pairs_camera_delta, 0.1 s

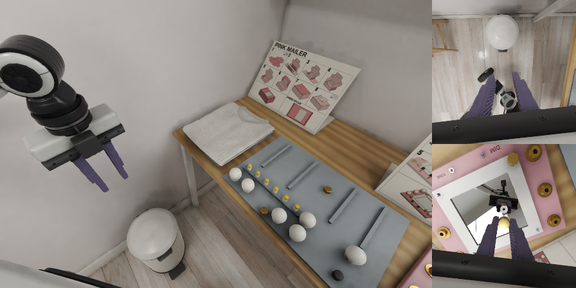R 628 342 353, -1 69 73, 2 -73 69, 22. L -236 80 423, 0 69 73, 69 -52 50, 36. Base. Camera 586, 0 -69 -73

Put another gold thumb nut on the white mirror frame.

R: position x=+42 y=+17 z=-17 rotation rx=-0.2 ry=-4.1 rz=-5.1 grip=-5 | L: position x=+0 y=+0 z=+0 | base forward=+0 left=+0 turn_left=+0.0
